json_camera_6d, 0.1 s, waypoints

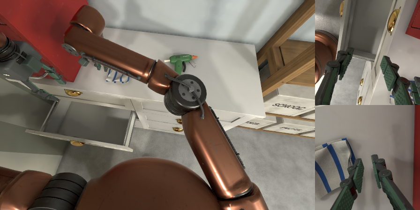R -271 -186 658, -24 22 94, -96 -19 -20, 20. L -387 -63 511, 0 39 92, 18 -91 38, 60. Camera 587, 0 -39 -92
{"right": {"position": [-0.271, -0.186, 0.658], "rotation": [-0.136, 0.956, -0.259, -0.961, -0.191, -0.199], "gripper": 0.020}, "left": {"position": [-0.387, -0.063, 0.511], "rotation": [-0.984, -0.162, 0.070, 0.177, -0.906, 0.385], "gripper": 0.060}}

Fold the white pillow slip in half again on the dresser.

{"right": {"position": [-0.266, -0.186, 0.655], "rotation": [-0.256, 0.924, -0.285, -0.939, -0.307, -0.153], "gripper": 0.060}, "left": {"position": [-0.386, -0.063, 0.511], "rotation": [-0.984, -0.163, 0.070, 0.177, -0.906, 0.384], "gripper": 0.060}}
